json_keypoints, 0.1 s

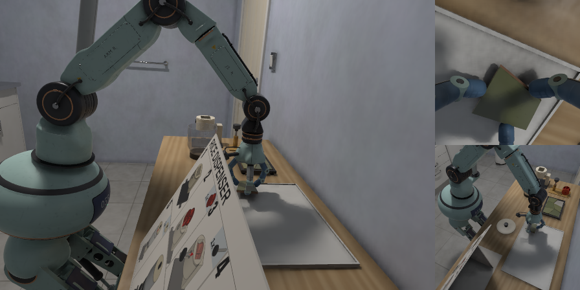R 485 -34 30, 0 0 -100, 9 100 0, 52, tips 0 -34 140, 30 16 136, -30 16 136. Base. Camera 322 -802 419, 8 95 -32, 100 -6 7
{"arm": {"points": [484.6, -34.1, 149.6, 481.2, -69.7, 29.6, 487.9, 1.7, 29.6], "thumb": [0.0, -33.6, 139.6], "index": [30.2, 15.6, 135.9], "middle": [-30.1, 15.9, 135.9]}, "base": [0.0, 0.0, 0.000]}

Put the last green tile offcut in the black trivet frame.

{"arm": {"points": [484.1, -32.8, 153.6, 482.5, -61.1, 33.6, 487.8, -4.3, 33.7], "thumb": [0.0, -32.1, 139.0], "index": [24.9, 14.3, 134.6], "middle": [-24.1, 13.9, 133.9]}, "base": [-0.1, 0.0, 0.000]}
